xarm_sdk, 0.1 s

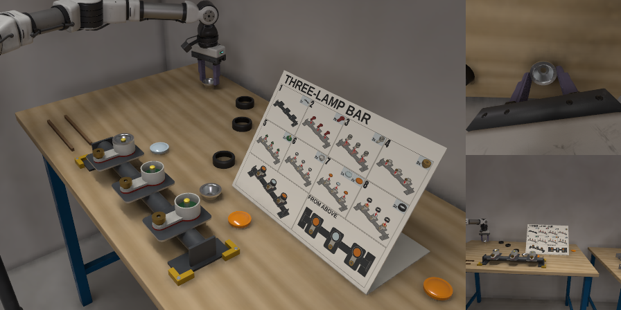R 919 24 29, 0 -1 -100, -25 97 -1, 51. Base. Camera 73 -1262 711, 50 68 -54, 80 -59 -1
arm.set_servo_cartesian([919.5, 24.1, 28.6, -179.6, 0.0, -165.5])
arm.set_gripper_position(391)
base.move(0.0, 0.0, 0.0)

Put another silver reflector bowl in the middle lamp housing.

arm.set_servo_cartesian([919.5, 24.1, 38.6, -179.7, 0.0, -165.5])
arm.set_gripper_position(314)
